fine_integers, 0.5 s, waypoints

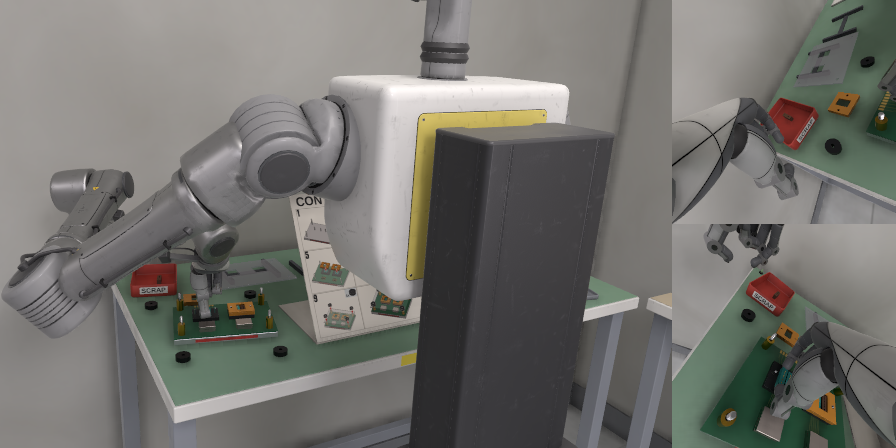R 499 209 30, 0 1 -100, 96 -27 0, 14, tips 16 30 122, 18 71 124, 7 48 70, -11 45 62. L 656 334 77, 0 0 -100, -73 68 0, 21, tips 15 -25 122, 17 -77 124, 7 -47 80, -11 -43 71. Base. Camera -638 564 589, 83 -48 -30, -49 -87 4
49870,20886,2985,-25016,-18941,-56,1381,1623,2953,12205,1805,7113,12353,700,4795,7027,-1088,4498,6208,65623,33367,7651,12450,-28795,39,2077,1546,-2488,12220,1698,-7688,12370,670,-4683,8020,-1086,-4321,7096,0,0,0

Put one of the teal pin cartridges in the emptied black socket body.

49880,20878,2979,-25027,-18937,-61,1568,1623,2852,12205,1796,7219,12354,701,4745,7059,-1086,4488,6246,65613,33386,7655,12452,-28800,19,2066,1527,-2484,12221,1686,-7657,12369,672,-4668,8006,-1087,-4313,7095,4,11,4
